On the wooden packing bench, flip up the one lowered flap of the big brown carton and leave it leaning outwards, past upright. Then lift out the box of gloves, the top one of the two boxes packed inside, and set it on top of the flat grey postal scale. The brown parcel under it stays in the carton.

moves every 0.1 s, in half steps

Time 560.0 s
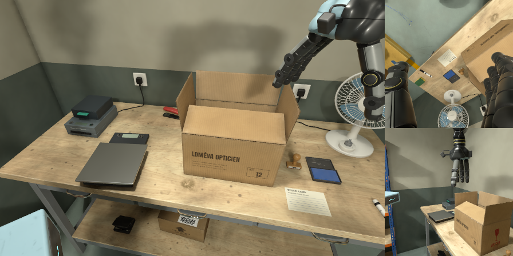C535 R566549352500600500446500584152t500408676i530590678m500590678r470590678e485444278

hold
R498500506500498500500
R496502513500496500500
R491508531500492500500
R486512548500488500500
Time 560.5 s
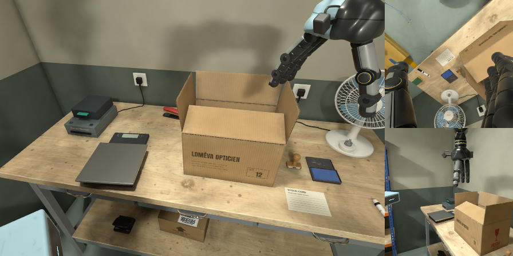C535 R565550356500600500442500582152t500408676i530590678m500590678r470590678e485445279

R480516569500484500500
R476520583500480500500
R473524594500476500500
R472526598500474500500
R472528598502474501500
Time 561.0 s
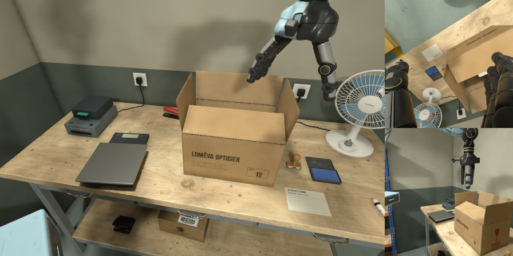C535 R559555379499600499427500569152t500408676i530590678m500590678r470590678e491451290

R471526596502476499500
R471526596501476498500
R470524599501474498500
R471526600502474501500
R472524598502474501500
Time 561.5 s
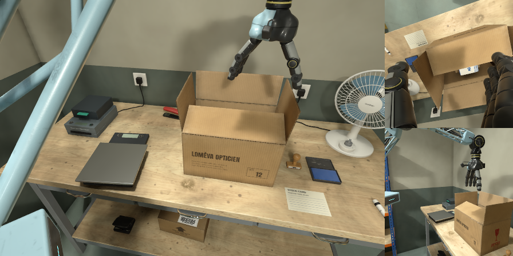C535 R551562404499600499414500551152t500408676i530590678m500590678r470590678e496462306

R473524594502476501500
R473524596502476499500
R473524596502476499500
R473524596501474498500
R474522584500478500500
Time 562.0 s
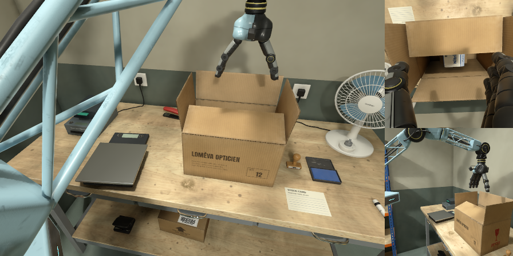C535 R544568429500600499405500530152t500408676i530590678m500590678r470590678e498478323

R477520573502482501500
R485512552502486499500
R491506533502490499500
R495502517
R498502506
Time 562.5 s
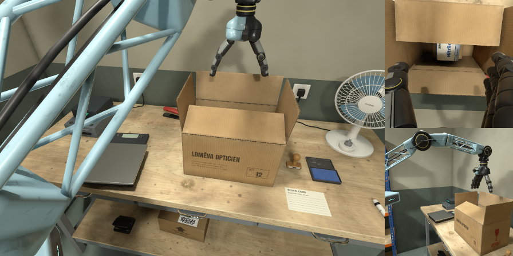C535 R541571439500600500402500521152t500408676i530590678m500590678r470590678e497489333

hold
hold
hold
hold
R501510502
R502522507
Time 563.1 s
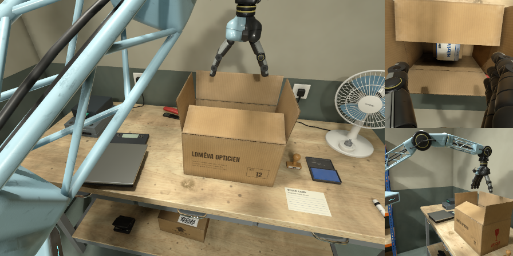C535 R541571439500600500402500521152t500408676i530590678m500590678r470590678e497489333

R506546514
R508566523
R508588529
R508602531
R508608529
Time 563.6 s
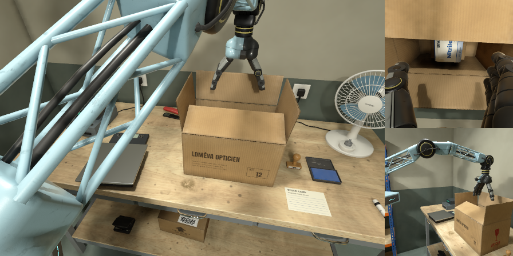C535 R543590445500600500402500521152t500408676i530590678m500590678r470590678e500502340

R508606523
R506602514
R504598507
R502588501
R499572496
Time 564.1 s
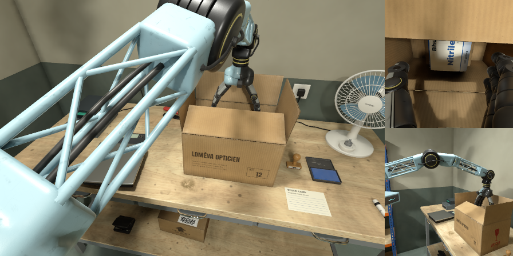C535 R544616449500600500402500521152t500408676i530590678m500590678r470590678e502517346

R498540485
R496510476
R495476474
R495454476
R495440476
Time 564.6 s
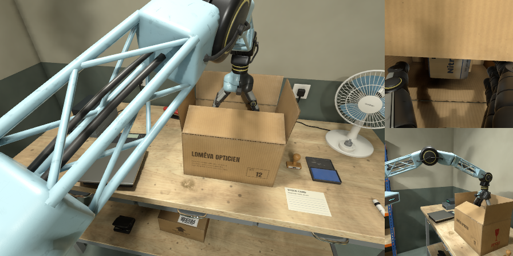C535 R543617444500600500402500521152t500408676i530590678m500590678r470590678e503510342

R494436469
R493432460
R491430452
R486434440
R485442427
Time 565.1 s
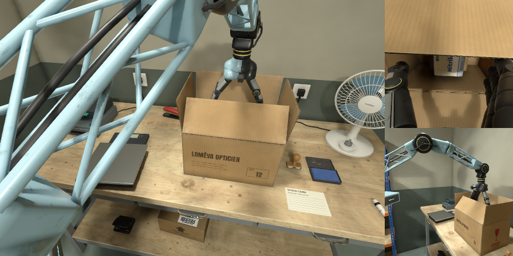C535 R541600433501600501402500521152t500408676i530590678m500590678r470590678e501491332

R482452418e484414441
R482464412
R480478409
R480490409
R483504414
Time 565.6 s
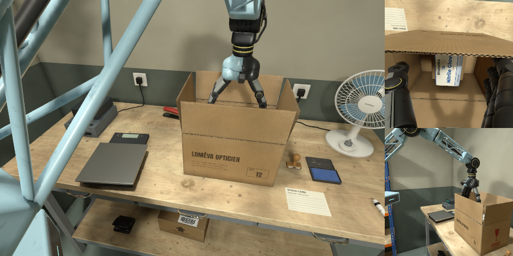C535 R536592411501600501402500521152t500408676i530590678m500590678r470590678e497470315

R483516422
R486524432
R487526442
R493520460
R496510484
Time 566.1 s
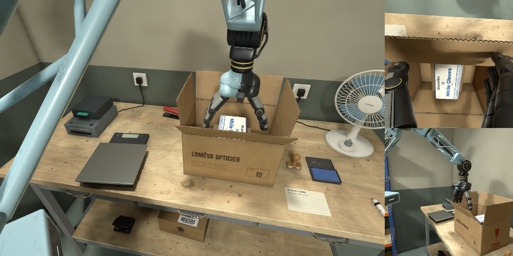C535 R533598395500600501402500521152t500408676i530590678m500590678r470590678e496463306

R502502515
R507496540
R514488566
R519484587
R523482600
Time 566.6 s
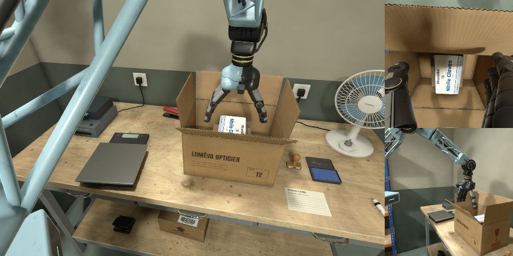C535 R535596406500600500402500521152t500408676i530590678m500590678r470590678e498469313

R522482606
R520484597
R516486582
R513490556
R507492533
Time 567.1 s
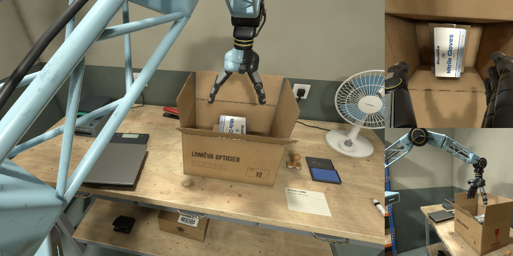C535 R540592429499600500402499521152t500408676i530590678m500590678r470590678e500485328

R504496514
hold
hold
hold
R499508502
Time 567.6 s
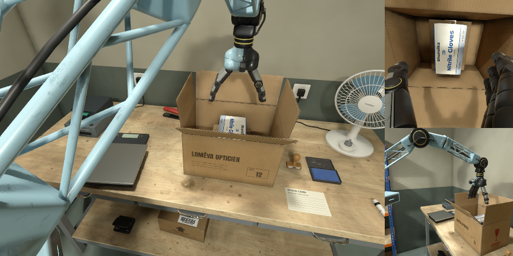C535 R540592431500600500402500521152t500408676i530590678m500590678r470590678e500486329

R501518504
R504538509
R504556514
R505578518
R505592520
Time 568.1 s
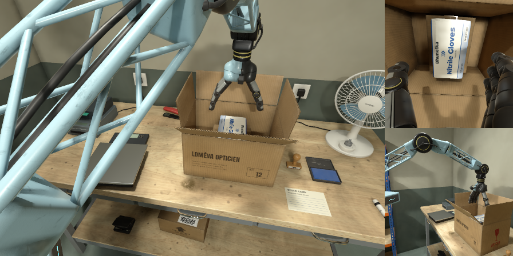C535 R541606434500600500402500521152t500408676i530590678m500590678r470590678e502493333

R504600516
R503602511
R503602505
R501596504
R501582502
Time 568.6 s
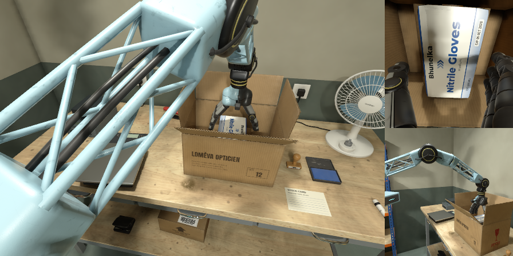C535 R542632437500600500402500521152t500408676i530590678m500590678r470590678e505509340

R500566500
R499546498
R499528498
hold
R500502500
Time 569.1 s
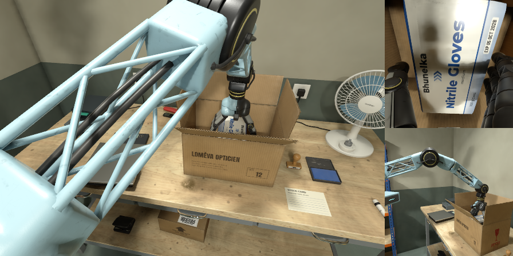C535 R542640437500600500402500521152t500408676i530590678m500590678r470590678e506515342

hold
Rt500501500i500499500m500499500r500499500
Rt500505500i500495500m500495500r500495500
Rt500508500i500492500m500492500r500492500
Rt500510500i500490500m500490500r500490500
Rt500510499i500490499m500490499r500490499
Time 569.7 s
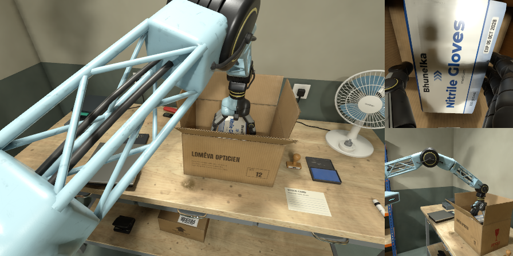C535 R542640437500600500402500521139t500418677i530579679m500579679r470579679e506515342

Rt500509499i500490499m500490499r500490499
Rt500507500i500490500m500490500r500490500
Rt500506500i500490500m500490500r500490500
Rt500507500i500500501m500500501r500500501
Ri500503500m500503500r500503500
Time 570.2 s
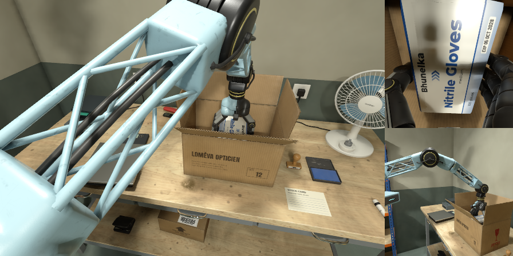C535 R542640437500600500402500521120t500427676i530570678m500570678r470570678e506515342

Rt500501501i500496500m500496500r500496500
Rt500505502i500491501m500491501r500491501
Rt500511503i500489501m500489501r500489501
Rt500513502i500493501m500493501r500493501
Rt500516501i500491500m500491500r500491500
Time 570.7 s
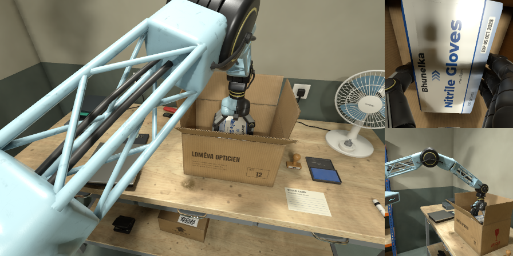C535 R542640437500600500402500521116t500428677i530568678m500568678r470567678e506515342

hold
Rt500514501
R501498498
R501490498
R501478498
R500456500
R499436502
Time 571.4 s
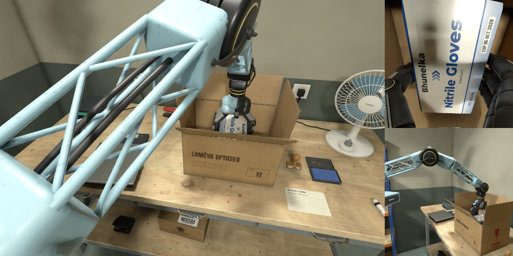C535 R542637436500600500402500521116t500428677i530567678m500567678r470567678e506512341

R499412502
R501398498
R502390499
R503390497
R502392499
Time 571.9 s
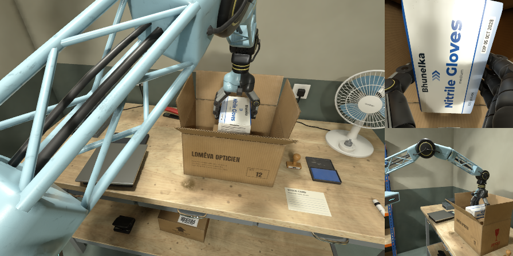C535 R542612437500600501402500521116t500428677i530567678m500567678r470567678e503499336

R501392498
R498390499e480462488
R498390499e480466490
R500392500
R502396499
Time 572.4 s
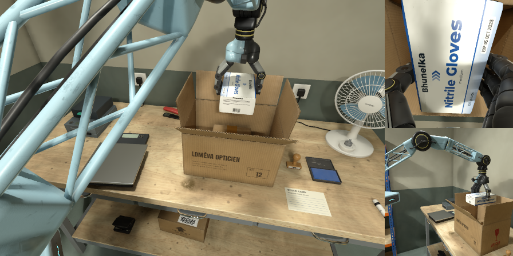C535 R542584437500600501402500521116t500428677i530567678m500567678r470567678e499489332

R502408499
R498426499
R498448501
R498468501
R500484500
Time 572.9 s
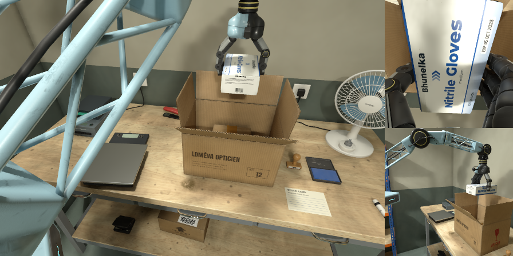C535 R542568437500600500402500521116t500428677i530567678m500567678r470567678e497486330

hold
hold
hold
R490496497
R476498495
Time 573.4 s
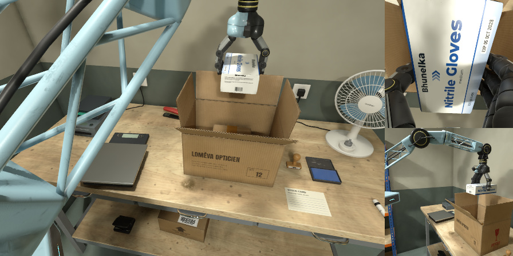C535 R541567437500600500402500521116t500428677i530567678m500567678r470567678e497486330

R454496495
R433496495500498500500
R411494491500496500500
R398496487
R390496485500496500500
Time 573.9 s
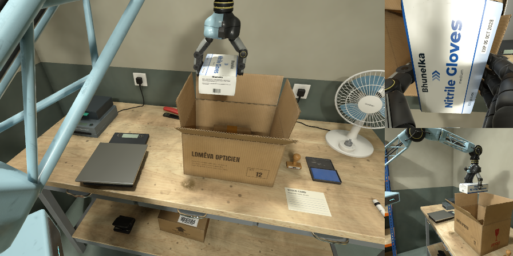C535 R520567435500600500402500519116t500428677i530567678m500567678r470567678e489475326

R387496487
R389496487
R389496489499496502500t500512501
R389496487
R387496487499496502500
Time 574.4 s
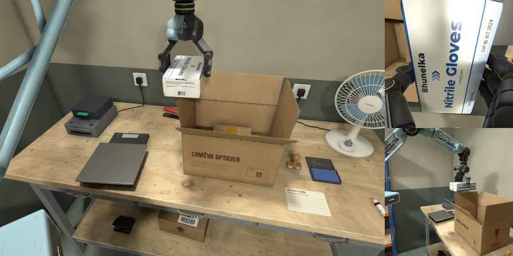C535 R491568432500600501401500517116t500428676i530567678m500567678r470567678e477465322

R389496487t500514502
R389496487500496500500
R391496488
R390498485498496501500
R389500487
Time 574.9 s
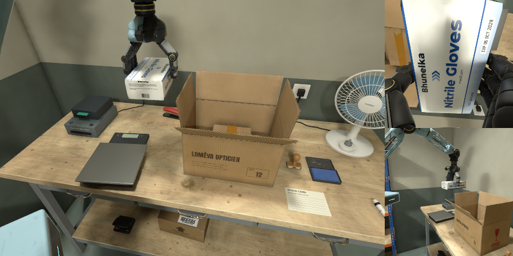C535 R462568429500600500401500514116t500428676i530567678m500567678r470567678e466460320

R391506490500496500500
R393516488500496500500
R393524488
R397536489499498502500e458502515
R403548491500496500500
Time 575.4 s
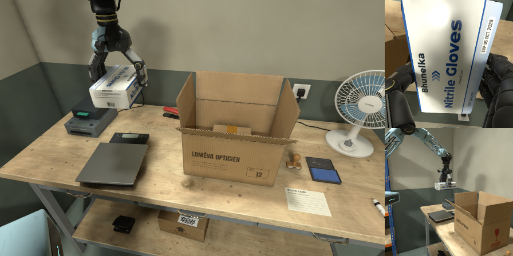C535 R435575426500600500401500511116t500428676i530567678m500567678r470567678e455459322

R410562489
R418572489
R432582491501498502500
R443588494
R458598494
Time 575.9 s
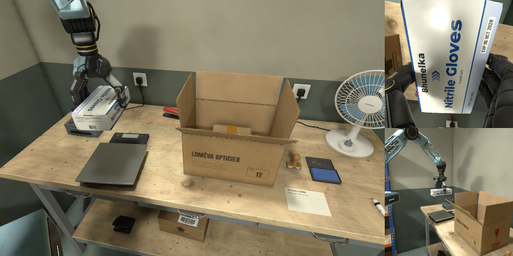C535 R416596425500600500400500510116t500428676i530567678m500567678r470567678e447465330

R468602495500498500500
R480606496
R488608497
R496608499
R498606499
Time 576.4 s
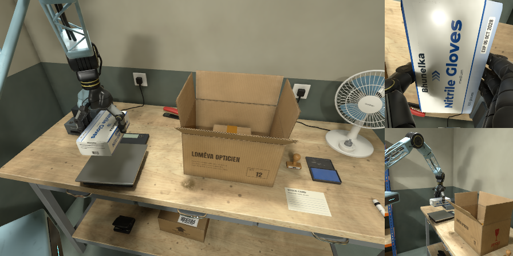C535 R412625424500600499400500509116t500428676i530567678m500567678r470567678e444478343

R500606500
R502604501
R502592499e486554535
R502576499
R501550498
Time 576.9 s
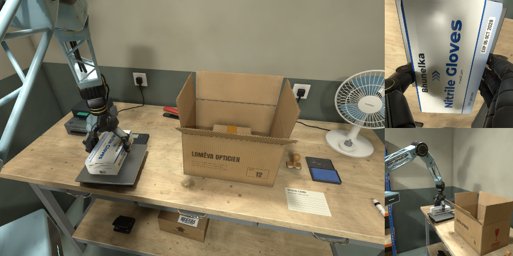C535 R412649424500600499400500509116t500428676i530567678m500567678r470567678e441493353

R501528498
R502510499
hold
hold
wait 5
R501498498
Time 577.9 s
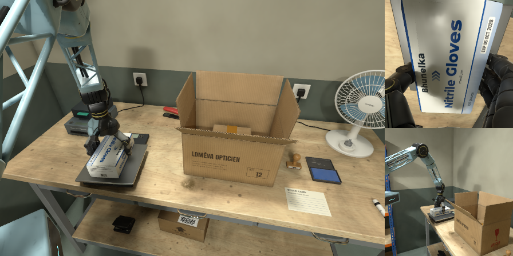C535 R412652424500600500400500509116t500428676i530567678m500567678r470567678e440495354

R501502498
R501506498
R500508500
R500510500
R501510498
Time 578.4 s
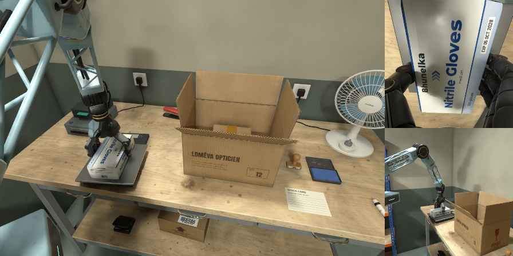C535 R412654424500600500400500509116t500428676i530567678m500567678r470567678e440497355

R501496498t500512501
hold
hold
Rt500514502
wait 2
Rt500512502
R501500498t500506501i500496501m500496501r500496501
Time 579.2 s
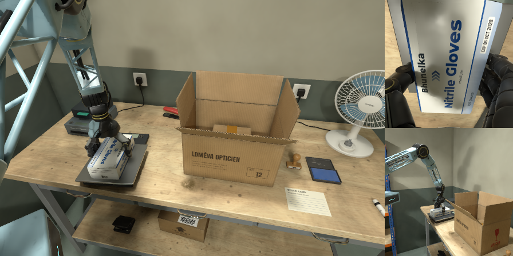C535 R412654424500600500400500509116t500427676i530567678m500567678r470567678e440497355

Rt500500499i500501500m500501500r500501500
Rt500499500
hold
Rt500500501i500501500m500501500r500501500
Rt500500501
Rt500496500i500506500m500506500r500506500
Rt500492500i500509500m500509500r500509500
